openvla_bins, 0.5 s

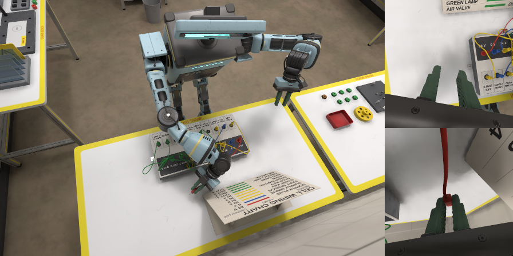R 13 295 970, -59 71 40, 63 71 -32, 12. L 422 -119 970, -8 80 60, -100 -6 -5, 28. Base. Camera 1056, 7 -46 -88

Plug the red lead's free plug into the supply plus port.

136 87 75 140 115 99 0 128 128 128 128 128 128 64 128 128 128
